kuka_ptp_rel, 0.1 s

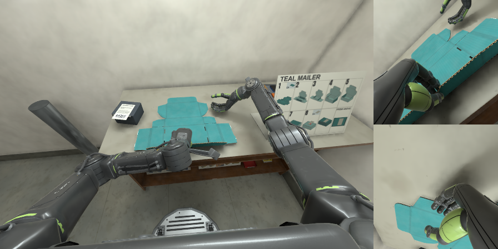R joints 59 25 -29 44 77 -78 113, 682 -204 886, 41 89 -18, -7 -16 -98, 33, tips 15 23 125, 21 71 125, 4 71 125, -12 72 122, -28 74 109. L joints 49 14 -74 126 6 -106 71, 395 -26 879, 19 -2 -98, -97 14 -20, 0, tips 15 -40 124, 21 -54 125, 4 -52 125, -12 -49 122, -28 -50 109. Torso joints 385. Base. Head -4 49. Camera 101 -7 1351, 66 -4 -75, -7 -100 0

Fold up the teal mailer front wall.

R: PTP_REL {A1 -0.06, A2 -0.09, A3 0.02, A4 -0.25, A5 -0.02, A6 0.14, A7 -0.24}
L: PTP_REL {A1 0.65, A2 -0.40, A3 0.97, A4 0.14, A5 0.87, A6 -0.80, A7 -0.54}
